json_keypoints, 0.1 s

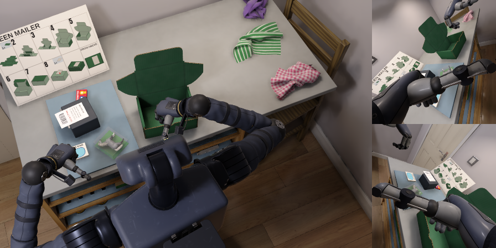R 403 -175 977, 11 8 -99, 82 56 13, 17, tips 122 1 31, 20 37 110, 7 28 98, -5 28 97, -26 40 96. L 417 174 971, 9 -11 -99, -64 75 -14, 16, tips 122 -1 31, 20 -30 101, 5 -34 105, -9 -34 106, -28 -42 100. Base. Camera -335 154 2307, 45 -26 -86, -49 -87 0
{"right": {"points": [390.0, -184.3, 1096.3, 388.1, -185.2, 975.0, 418.0, -164.6, 979.9], "thumb": [122.0, 0.8, 31.3], "index": [20.0, 37.0, 110.1], "middle": [7.1, 27.8, 98.4], "ring": [-4.7, 28.0, 96.9], "little": [-26.2, 39.8, 96.1]}, "left": {"points": [405.9, 187.2, 1089.5, 405.2, 188.0, 968.1, 428.5, 160.6, 973.2], "thumb": [121.8, -0.7, 31.4], "index": [20.0, -30.0, 101.4], "middle": [5.5, -34.0, 105.3], "ring": [-8.7, -34.2, 105.5], "little": [-27.8, -42.0, 99.6]}, "base": [0.0, 0.0, 0.000]}

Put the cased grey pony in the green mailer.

{"right": {"points": [389.8, -184.1, 1096.4, 387.8, -185.1, 975.1, 417.8, -164.5, 979.9], "thumb": [121.9, 0.5, 31.2], "middle": [7.0, 27.8, 98.4], "ring": [-4.3, 28.1, 97.2], "little": [-26.6, 38.6, 95.4]}, "left": {"points": [405.6, 187.4, 1089.5, 404.9, 188.2, 968.2, 428.3, 160.6, 973.3], "thumb": [121.7, -0.5, 31.3], "index": [20.0, -29.9, 101.3], "middle": [5.5, -34.0, 105.2], "ring": [-8.6, -34.1, 105.4]}, "base": [3.2, -0.2, -0.116]}
